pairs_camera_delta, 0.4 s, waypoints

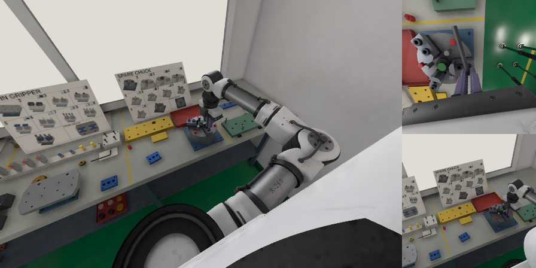R 41 -47 663, 0 66 75, 59 61 -53, 7. Base. Head -26 49. Camera 1469, 0 -66 -75

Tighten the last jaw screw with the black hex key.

position x=+0 y=+0 z=+0 rotation rx=-0.1 ry=-30.9 rz=-35.5 grip=-7 | base forward=+0 left=+0 turn_left=+0.0
